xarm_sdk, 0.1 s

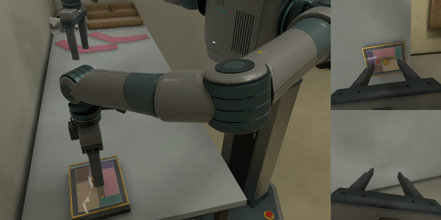R 446 -456 1014, -1 1 -100, 71 70 0, 90. L 635 18 893, 1 0 -100, 35 94 0, 84. Base. Camera 820 553 1465, -50 -64 -58, -79 61 0
right.set_servo_cartesian([445.6, -456.4, 1014.0, -180.0, -0.5, 134.8])
right.set_gripper_position(596)
left.set_servo_cartesian([635.2, 18.0, 892.8, 179.7, 0.3, 159.7])
left.set_gripper_position(558)
base.move(0.0, 0.0, 0.0)

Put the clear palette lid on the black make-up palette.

right.set_servo_cartesian([445.5, -456.4, 1014.1, -180.0, -0.4, 134.9])
left.set_servo_cartesian([621.8, 33.0, 921.3, 179.7, 0.2, 161.0])
left.set_gripper_position(584)
base.move(0.1, 0.0, 0.0)
